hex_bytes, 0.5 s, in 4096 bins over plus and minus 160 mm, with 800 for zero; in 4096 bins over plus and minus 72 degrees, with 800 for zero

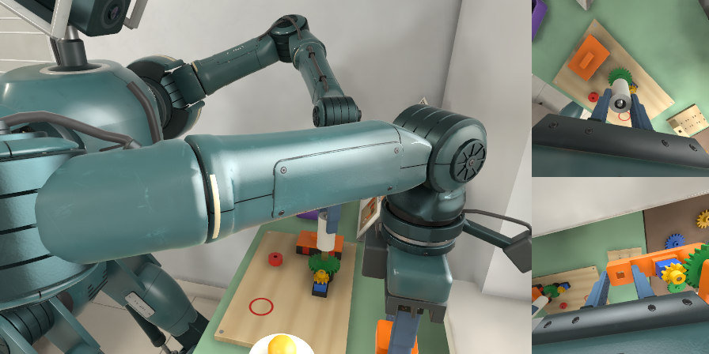R 138 320 296, 0 100 0, -25 0 -97, 39. L 116 387 628, 0 100 1, 26 1 -97, 32. Base. Camera 1253, 0 42 91, 100 0 0

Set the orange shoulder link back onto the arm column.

800800800800800800BB77FC7EB949800800800CCA800800800
